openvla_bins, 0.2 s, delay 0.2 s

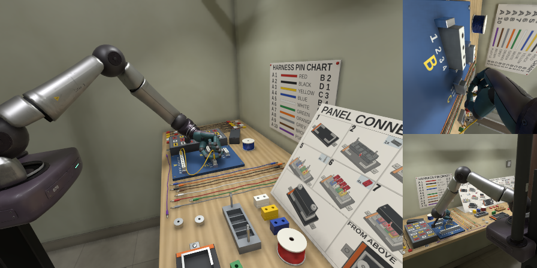R 54 101 742, 21 80 -56, 98 -17 13, 0, tips 17 38 106, 19 54 108, 6 45 63, -10 43 55, -22 42 50. Base. Camera 405, -12 -93 -35

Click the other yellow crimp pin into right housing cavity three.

128 129 127 128 128 128 0 128 128 128 128 128 128 128 128 128 128 128 128 128 128 128 128 128 128
